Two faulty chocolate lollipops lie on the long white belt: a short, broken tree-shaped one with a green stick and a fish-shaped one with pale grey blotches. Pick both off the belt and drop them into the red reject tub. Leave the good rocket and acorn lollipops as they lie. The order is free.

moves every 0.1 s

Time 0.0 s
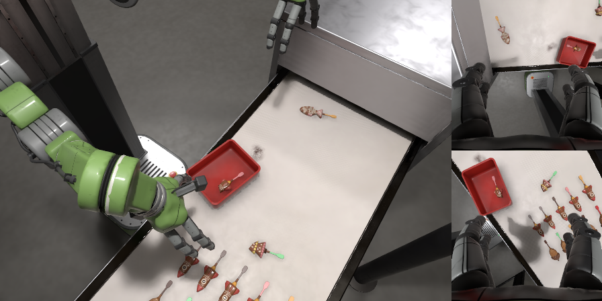C560 R481655301532594514534503406126t518426647i518574647m482574647r482426647e411637335 L542634410503598480436486424126t518574647i518426647m482426647r482574647e472606439

R498499500 L498499500
hold
R499499501
R499499501
L499499501
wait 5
R501499501498497499500t500506500i500494500m500494500r500506500
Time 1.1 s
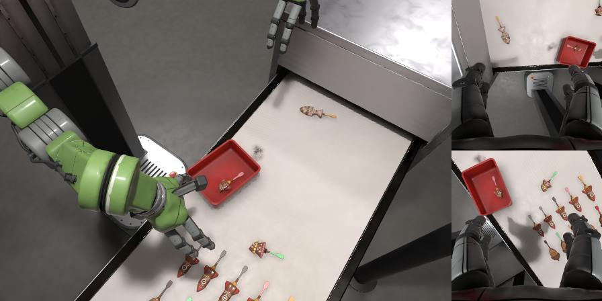C560 R481655301532594514535502406126t518426647i518573647m482573647r482427647e411637335 L542634410503598480436486424126t518574647i518426647m482426647r482574647e472606439

R503500501497494498500t500512500i500489500m500489500r500511500
R506500500495491497500t500511500i500489500m500489500r500511500
R508500500493488497500t500509499i500490499m500490499r500510499
R509499501491485497500t500506500i500489500m500489500r500511500
R509499501491484496500t500505500i500489500m500489500r500511500
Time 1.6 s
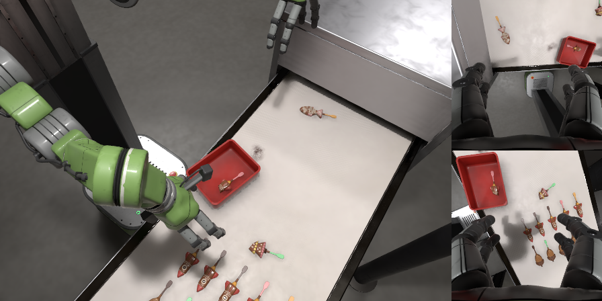C560 R486656301534594510554489417097t518442647i518555647m482555647r482445647e413637336 L542634410503598480436486424126t518574647i518426647m482426647r482574647e472606439

R509499501491485496500t500505500i500488500m500488500r500512500
R508500500491485497500t500507500i500489497m500489497r500511497
R508500500491485497500t500508500i500489493m500489493r500511493
R508500500491485497500t500508500i500487486m500487486r500513486
R507500501490485497500t500509497i500488487m500488487r500512487
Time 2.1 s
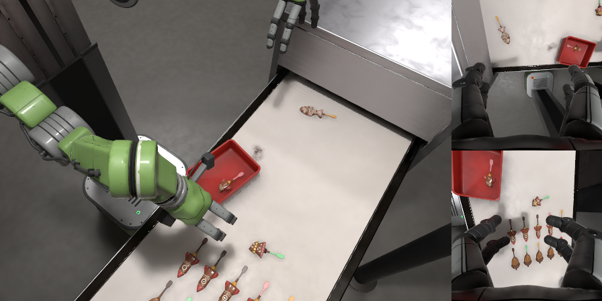C560 R492656300537593504575473439065t518454647i518535636m482535636r482465636e415638337 L542634410503598480436486424126t518574647i518426647m482426647r482574647e472606439

R507500501490485498500t500509493i500489491m500489491r500511491
R507500501491485498500t500509490i500490497m500490497r500510497
R507500500491485498500t500511487i500494499m500494499r500506499
R507500500490485498500t500511491i500496500m500496500r500504500
R507500500490485498500t500508495
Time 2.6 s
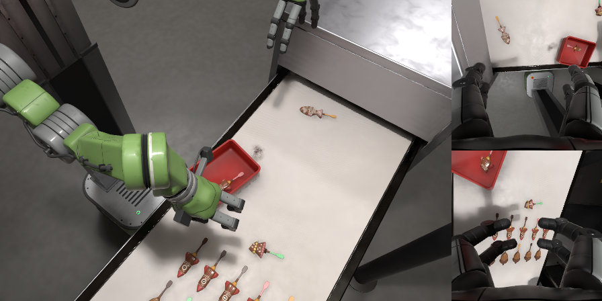C560 R497656300540592498587462469037t518471631i518524631m482524631r482476631e416638339 L542634410503598480436486424126t518574647i518426647m482426647r482574647e472606439

R506500500490485498500t500506499
R506500501490485499500t500502501
R507500501490486499500t500503500
R507500501490486499500
R506500500489485499500t500502499
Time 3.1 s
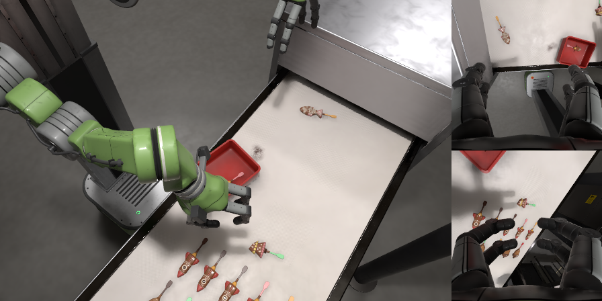C560 R501657300543590492590458503031t518476631i518523631m482523631r482477631e418639340 L542634410503598480436486424126t518574647i518426647m482426647r482574647e472606439

R506501500489485499500
R507501501490486500500
R507501501490486500500
R507500500489486500500
R507500500489485500500
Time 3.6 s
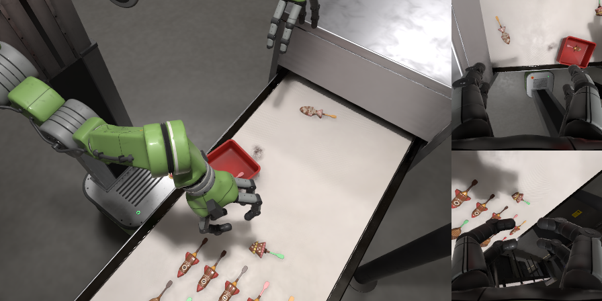C560 R506658300545588487585462536030t518477631i518523631m482523631r482477631e418639342 L542634410503598480436486424126t518574647i518426647m482426647r482574647e472606439

R507500500489485500500
R507501500489486501500
R507502500489487501500
R507502500489486501500
R507502501489486501500
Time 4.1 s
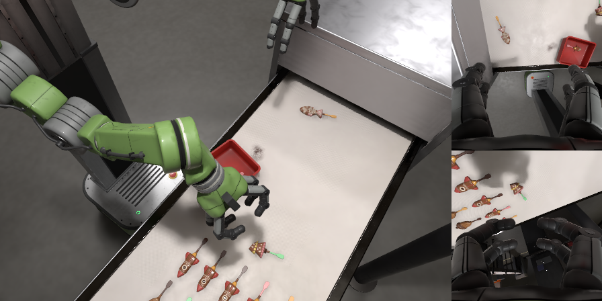C560 R511659300547586481572475565030t518477631i518523631m482523631r482477631e420639344 L542634410503598480436486424126t518574647i518426647m482426647r482574647e472606439

R508502501489486501500
R508503501488486501500
R508503500488487502500
R507505500489487502500
R506506500490488502500
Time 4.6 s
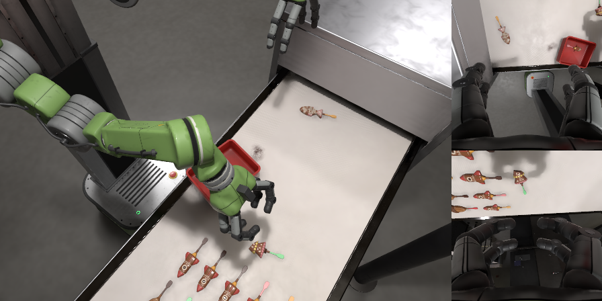C560 R516661300550583476553493585030t518477631i518523631m482523631r482477631e421639346 L542634410503598480436486424126t518574647i518426647m482426647r482574647e472606439

R503506500492491501500
R502503500494494500500
R500502500497497500500
hold
R498499500
hold
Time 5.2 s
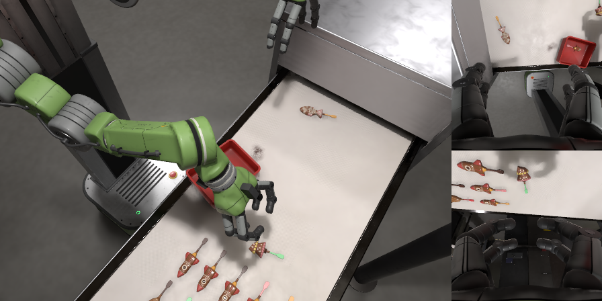C560 R517663300551582474546500589030t518477631i518523631m482523631r482477631e420641347 L542634410503598480436486424126t518574647i518426647m482426647r482574647e472606439

hold
hold
R498499500
R497498500
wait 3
R498501500 L498501500
R498506500e501505499 L498506500e502508499
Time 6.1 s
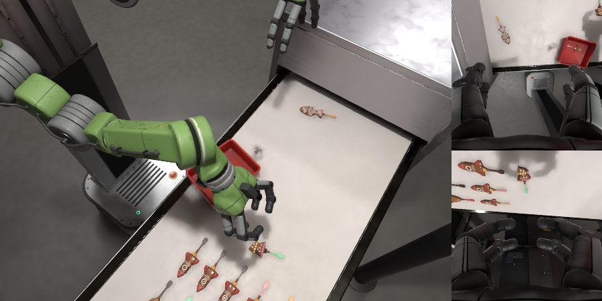C560 R517663300551582474546500589030t518477631i518523631m482523631r482477631e420641347 L542635410503598480436486424126t518574647i518426647m482426647r482574647e472606439

R499513500e501513499 L498513500e502515499
R499520500e501518499 L499520500e501520499
R499523500e500520500 L499523500e501523499
R499522500e500520500 L498522500e501523499
R498520500e501520499 L498519500e501521499
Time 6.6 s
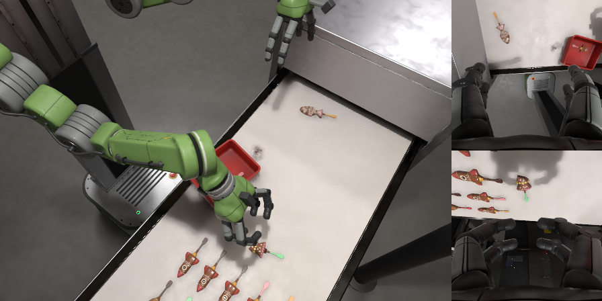C560 R517674300551582474546500589030t518477631i518523631m482523631r482477631e420651347 L542646410503598480436486424126t518574647i518426647m482426647r482574647e472617439

R498519500e501520499 L498519500e502521499
R498520500e501520499 L498520500e502521499
R498520500e501519499 L498520500e501521499
R499518500e501518499 L498518500e502519499
R499517500e502518499 L498517500e502519499
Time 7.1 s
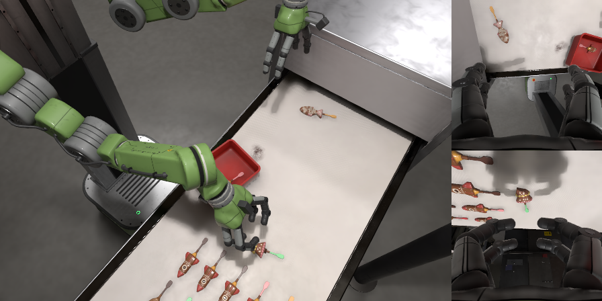C560 R517685300551582474546500589030t518477631i518523631m482523631r482477631e420662347 L542657410503598480436486424126t518574647i518426647m482426647r482574647e472629439

R499518500e502519499 L499518500e502520499
R498517500e502519499 L499517500e502519499
R498512500e502516499 L498512500e502514499
hold
hold
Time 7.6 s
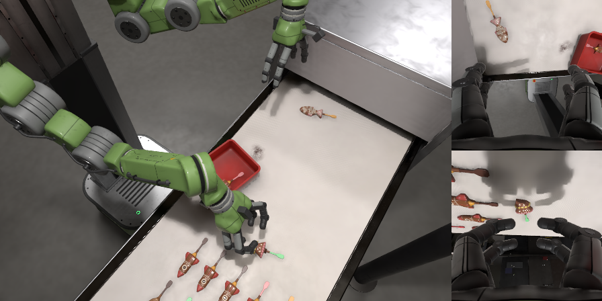C560 R517693300551582474546500589030t518477631i518523631m482523631r482477631e420671347 L542664410503598480436486424126t518574647i518426647m482426647r482574647e472636439

hold
hold
L499500500
R500500500t500502500i500497500m500497500r500503500
R505503497t500505500i500495500m500495500r500505500
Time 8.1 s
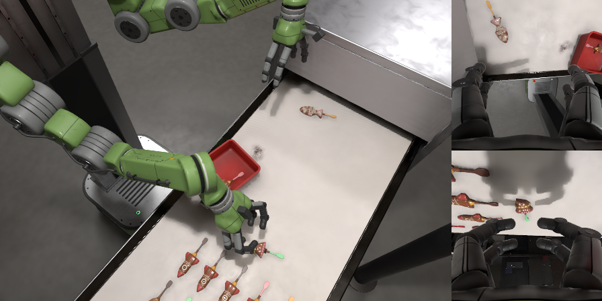C560 R517693300551582474546500589029t518477631i518523631m482523631r482478631e420670347 L542664410503598480436486424126t518574647i518426647m482426647r482574647e472636439

R512506493i500495500m500495500r500505500
R521510488t500504500i500495500m500495500r500505500
R528514483500499500500
R530518482t500498500i500499500m500499500r500501500
R527520484t500501498i500494497m500494497r500506497
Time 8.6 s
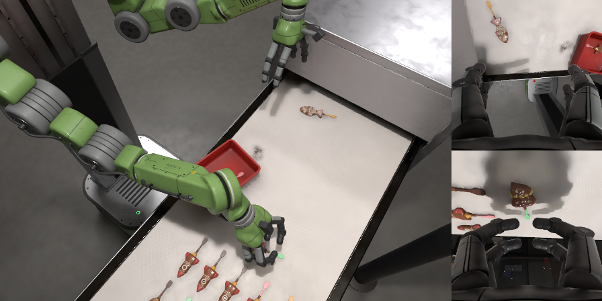C560 R530700292550583474545500589018t518482631i518516631m482516631r482484631e430661342 L542664410503598480436486424126t518574647i518426647m482426647r482574647e472636439

R515519490t500501500i500499500m500499500r500501500 L498499500
R504518497t500502500i500497499m500497499r500503499
R498515500i500502501m500502501r500498501
R498510500i500502501m500502501r500498501
R498506500
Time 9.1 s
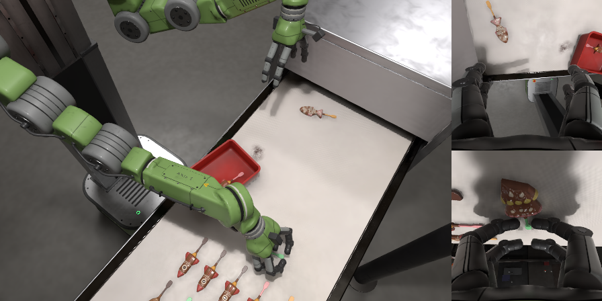C560 R534708290551582474545500589015t518484630i518514630m482515630r482485630e433657340 L542664410503598480436486424126t518574647i518426647m482426647r482574647e472636439

Rt500500501i500502501
hold
hold
R498502501t500503501i500499501m500497500r500503500
R498500501t500505501i500496501m500495500r500505500
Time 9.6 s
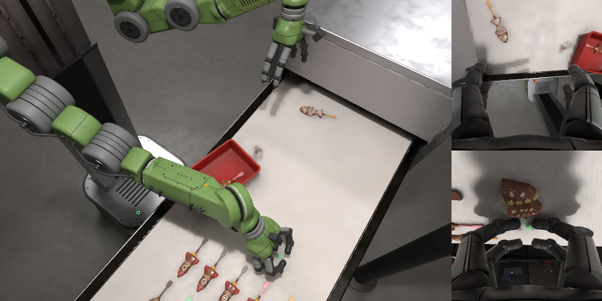C560 R534708290551582474545500589013t518486630i518514630m482514631r482486631e433657340 L542664410503598480436486424126t518574647i518426647m482426647r482574647e472636439

Rm500495500r500505500
Rt500504501i500496501m500495500r500505500
Rt500503501i500495501m500495500r500505500
Rt500503500i500495500m500495500r500505500
Rt500504500i500495500m500495500r500505500
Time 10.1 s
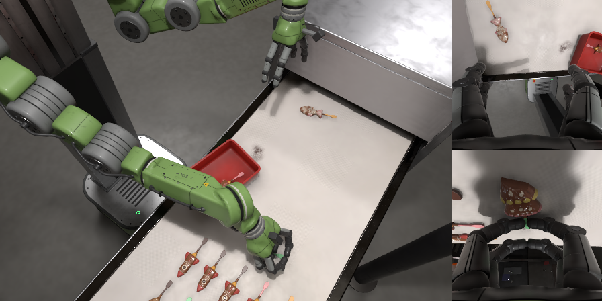C560 R535708290551582474545500589000t518492631i518508631m482507631r482493631e433657340 L542664410503598480436486424126t518574647i518426647m482426647r482574647e472636439

Rt500504500i500499500
Rt500502498i500495497m500495496r500505496
hold
Rt500503498i500492496m500493496r500507496
R498500500t500504498
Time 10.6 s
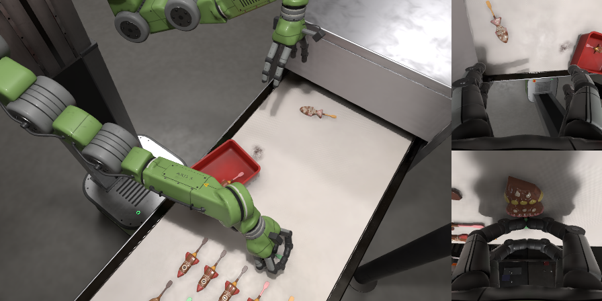C560 R535708290551582474545500589000t518492630i518507630m482506630r482494630e433657340 L542664410503598480436486424126t518574647i518426647m482426647r482574647e472636439

R497495500t500505498i500492496m500492496r500508496
R498488500
R499479500t500506497i500490495m500491495r500509495
R499472500t500506496i500490494m500490494r500510494
R498468500t500507495i500489493m500489493r500511493
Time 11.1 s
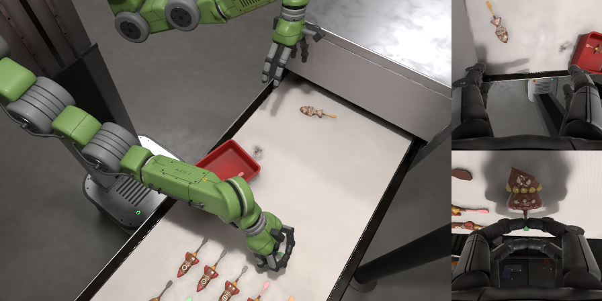C560 R534699290551582474545500589000t518492631i518507631m482506631r482494631e433657340 L542664410503598480436486424126t518574647i518426647m482426647r482574647e472636439

R498466500t500508495i500488493m500488493r500512493
R498472500t500508494i500487492
R499481500t500509494i500487491m500487492r500513492
R499490500
hold
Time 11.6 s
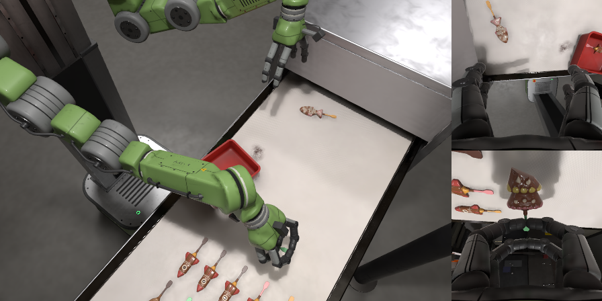C560 R534688290551582474545500589000t518492631i518506631m482506631r482494631e434653339 L542664410503598480436486424126t518574647i518426647m482426647r482574647e472636439

hold
R494497507
R490494516500499500500
R485492527501498501500t500510493i500485490m500485491r500515491
R480491535501498501500t500511492i500483488m500483489r500517489
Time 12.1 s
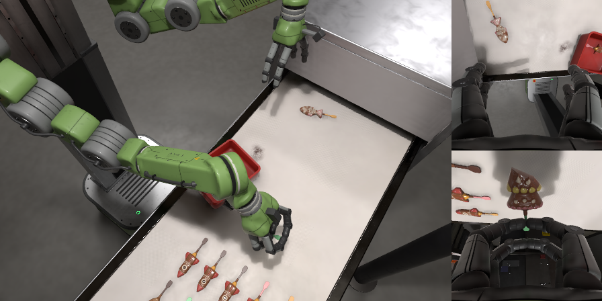C560 R530686299551583476544500590000t518492631i518506631m482506631r482494631e432658343 L542664410503598480436486424126t518574647i518426647m482426647r482574647e472636439

R478494541500498502500t500513490i500481486m500481486r500519486
R477496544500497502500t500514490i500480485m500480485r500520485
R476498545501496502500i500479485
R476500546502496502500t500515489i500479484m500479484r500521484
R476500545501497502500i500478483m500478483r500522483
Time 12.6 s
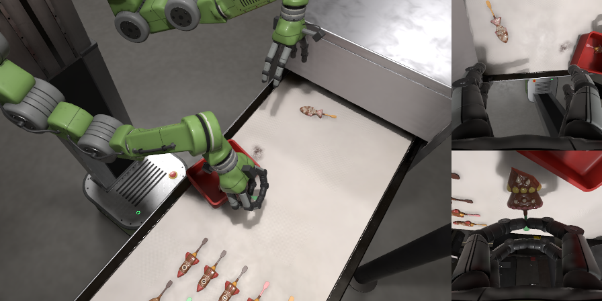C560 R518684323550584479538500592000t518493631i518507631m482506631r482494631e422669354 L542664410502598480436486424126t518574647i518426647m482426647r482574647e472636439

R476500544501497502500t500515488i500477482
R476504544501497502500t500516487m500477482r500523482
R478511542501497502500i500476481m500476481r500524481
R483524531501497502500
R489534518501498502500t500517486i500475479m500475480r500525480
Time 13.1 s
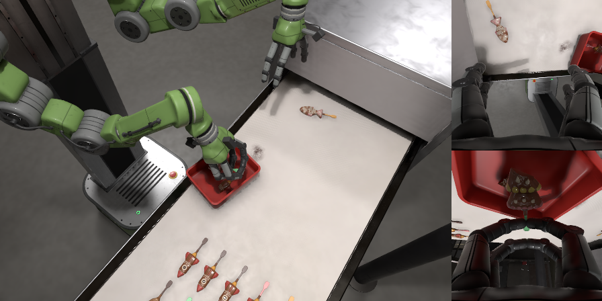C560 R507692343549585482534500594000t518493631i518507631m482506631r482494631e412677364 L542664410503598480436486424126t518574647i518426647m482426647r482574647e472636439

R495532508t500516487i500476481m500477482r500523482
R498523502t500513491i500481487m500481487r500519487
R498511500t500509493i500486491m500486491r500514491
R498502500
hold
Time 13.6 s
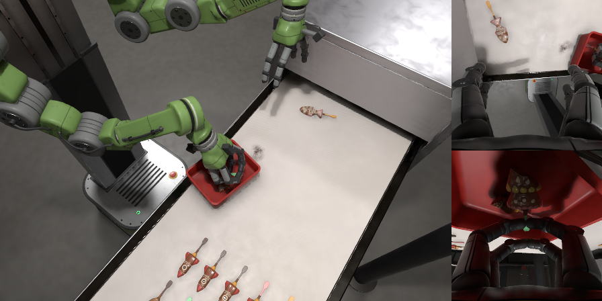C560 R507700344548586483533500594000t518492631i518507631m482506631r482494631e408681365 L542664410503598480436486424126t518574647i518426647m482426647r482574647e472636439

hold
Rt500507495i500489493m500489493r500511493
R499500500t500502498i500496498m500496498r500504498
Rt500499500i500501500m500501500r500499500
Rt500498500
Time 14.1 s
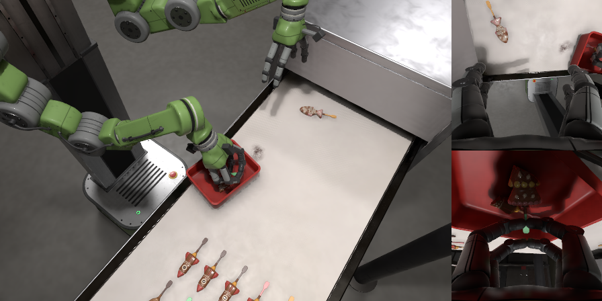C560 R507700345548586483533500594000t518492631i518507631m482507631r482493631e408681365 L542664410503598480436486424126t518574647i518426647m482426647r482574647e472636439

Rt500498500i500503500m500502500r500498500
Rt500494499i500507499m500507499r500493499
Rt500489499i500512499m500512499r500488499
Rt500492500
Ri500506500m500506500
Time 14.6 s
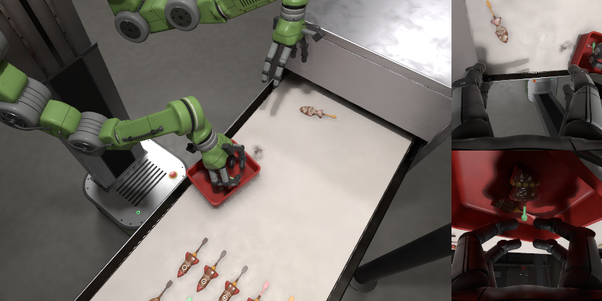C560 R507700345548586483533500594021t518481631i518518630m482518630r482482630e408681365 L542664410503598480436486424126t518574647i518426647m482426647r482574647e472636439

Rt500499500
hold
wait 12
R498491499t500496500i500504500m500504500r500496500 L498499497500499499500t500494500i500506500m500506500r500494500
R496481497 L499499494t500489500i500511500m500511500r500489500
R491472490 L499499492501499498500t500489500i500512500m500512500r500488500
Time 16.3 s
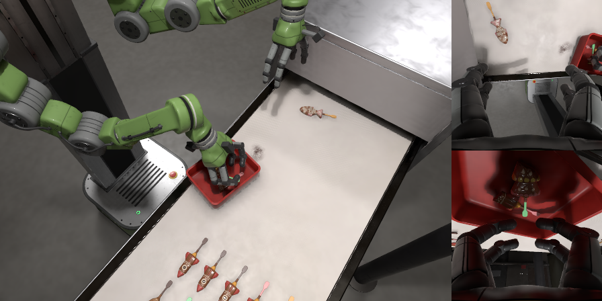C560 R506697344548586483533500594028t518478631i518522631m482521631r482478631e409680365 L542664409504598480437486424119t518568647i518432647m482432647r482568647e472637439

R486466483m500502500 L499499492501498498500t500491500i500511500m500511500r500489500
R482463476t500494501i500506500m500507500r500494500 L498500492501498498500t500494500i500511500m500511500r500489500
R479464472t500490502i500512503m500512503r500489503 L499500491501498498500t500495500i500511500m500511500r500489500
R476467470t500487507i500514508m500514508r500486508 L501502490501497497500t500495500i500511500m500511500r500489500
R475468468t500492506 L503503488501497496500t500493499i500511497m500511497r500489497
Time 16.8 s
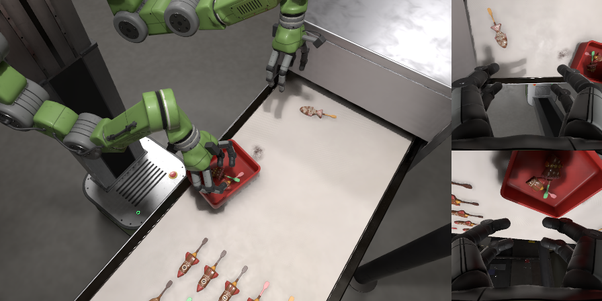C560 R497678331549586483533500594050t518467634i518533634m482533634r482467634e409674359 L543665404508598482440491421090t518556647i518450647m482450647r482550647e472640436

R475469468t500496504 L504504488501497496500t500492500i500511493m500511493r500489493
R475469467 L505504488501496496500t500491500i500512487m500512487r500488487
R475470467 L505505489501496495500t500491497i500512487m500512487r500488487
R475470468e499490490 L505506491501496495500t500491493i500511491m500511491r500489491e499508494
R475470468e501494489 L506507493501496495500t500491490i500510496m500510496r500490496e498506495
